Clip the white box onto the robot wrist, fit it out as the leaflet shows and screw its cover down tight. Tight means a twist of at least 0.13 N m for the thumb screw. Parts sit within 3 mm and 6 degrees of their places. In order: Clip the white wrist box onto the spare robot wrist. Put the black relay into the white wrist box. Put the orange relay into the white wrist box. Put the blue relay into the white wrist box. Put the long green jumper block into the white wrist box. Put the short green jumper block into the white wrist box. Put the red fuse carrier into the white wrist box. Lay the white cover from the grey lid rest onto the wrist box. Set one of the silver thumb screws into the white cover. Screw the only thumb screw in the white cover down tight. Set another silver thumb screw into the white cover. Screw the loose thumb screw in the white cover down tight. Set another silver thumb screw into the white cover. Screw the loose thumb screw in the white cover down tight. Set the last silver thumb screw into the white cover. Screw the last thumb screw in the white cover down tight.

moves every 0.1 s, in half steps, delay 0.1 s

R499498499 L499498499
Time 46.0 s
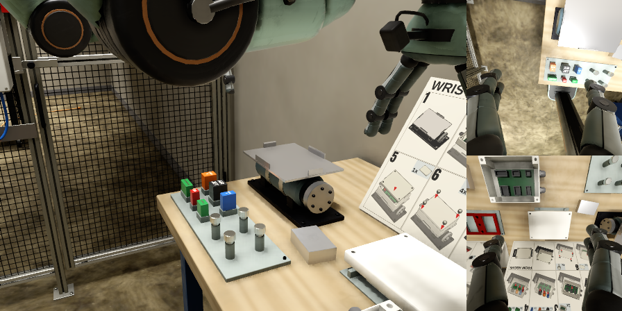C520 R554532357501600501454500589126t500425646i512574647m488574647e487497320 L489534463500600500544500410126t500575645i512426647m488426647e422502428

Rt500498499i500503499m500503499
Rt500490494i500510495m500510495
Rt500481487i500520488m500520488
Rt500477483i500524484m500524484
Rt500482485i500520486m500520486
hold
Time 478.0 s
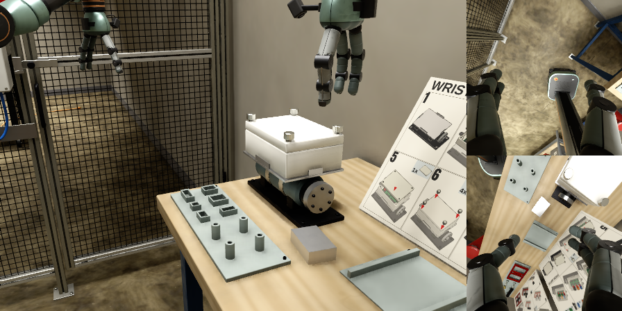C520 R538525396502600500554499584078t500452645i512547646m488547647e510463321 L405534535500600500581500442126t500575645i512426647m488426647e363502473

hold
hold
hold
hold
hold
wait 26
done
